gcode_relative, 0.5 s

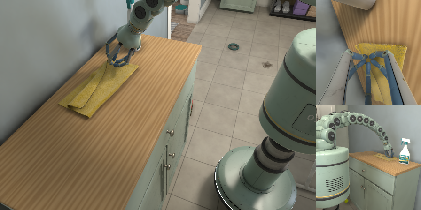R 83 -767 945, 4 -57 -82, 91 36 -20, 14, tips 0 -13 191, 12 -4 192, 8 11 191, -8 11 191, -12 -4 191. Camera 703 -298 1484, -62 -27 -74, -38 93 -3

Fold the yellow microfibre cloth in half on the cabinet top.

G91 G1 X6.7 Y-26.2 Z-8.8 A-0.1 B0.2 C0.0 S13.4
